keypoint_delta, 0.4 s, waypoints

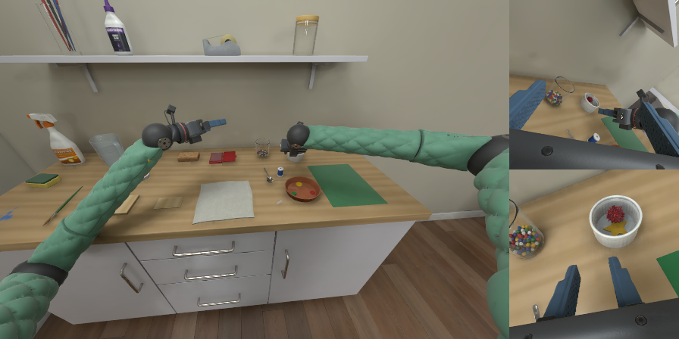R 177 399 744, 6 70 71, 100 0 -8, 35. L -157 229 645, 68 7 72, 67 -44 -59, 110. Camera 1405, 0 56 83, 100 0 0

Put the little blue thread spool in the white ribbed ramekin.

R472502410460505480459505506 L500500500500499500500499500
